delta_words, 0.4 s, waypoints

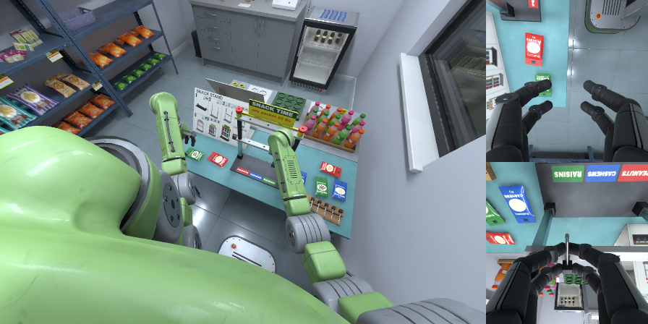R 187 690 466, 20 90 40, -92 3 40, 0, tips 18 -6 143, 18 5 142, -18 13 146, -18 -13 146. L -274 632 457, 0 100 0, -40 0 -92, 45, tips 18 31 146, 18 -30 146, -18 -30 146, -18 30 146. Base. Camera 920, 0 86 51, 100 0 0

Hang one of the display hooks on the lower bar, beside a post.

R right 1 down 8t500509495i500486493m500476488r500524488 L right 0 tipaway 0 close 1t500500500i500500500m500500500r500499500 B500500500
